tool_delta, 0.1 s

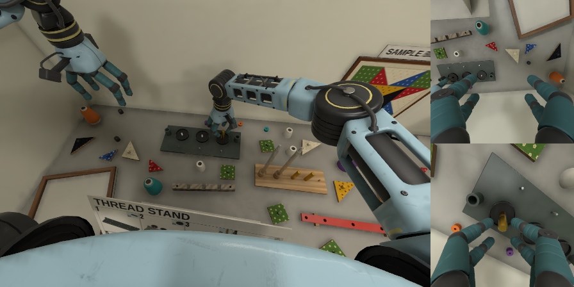R 24 557 402, 0 100 -1, -89 0 -46, 27, tips 19 -22 131, 19 22 131, -19 22 131, -19 -22 131. L -281 309 338, 1 100 0, -98 1 21, 80, tips 18 48 131, 19 -48 131, -19 -49 131, -19 48 131. Base. Head 5 59. Camera 621, 0 86 51, 100 0 0

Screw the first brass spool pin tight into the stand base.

R502509499501499447501t500501500i500500500m500500500r500500500 L500500500500500500501t500500500i500500500m500500500r500500500 B500500500
